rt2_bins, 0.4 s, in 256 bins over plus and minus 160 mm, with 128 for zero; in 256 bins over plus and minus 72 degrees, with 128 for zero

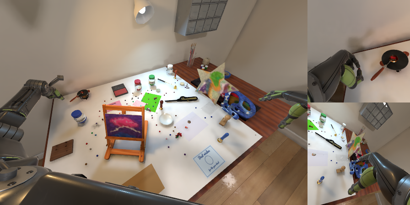R 420 -404 268, 18 2 -98, 97 18 18, 96, tips 15 -12 123, 21 106 124, 4 106 125, -13 107 122, -28 104 102. L 484 730 80, 14 -3 -99, -48 -87 -5, 0, tips 18 -34 106, 19 -54 108, 7 -44 67, -10 -41 60, -21 -40 54. Base. Head 10 48. Camera 98 14 592, 66 12 -74, 17 -98 0

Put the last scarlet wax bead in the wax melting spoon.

0 128 128 128 128 128 128 0 128 128 128 128 128 128 128 128 128 128 128 128 128 128 128 176 95 128 135 123 126 254 128 128 128 128 129 128 128 127 127 128 128 127 128 128 128 128 128 128 128 128
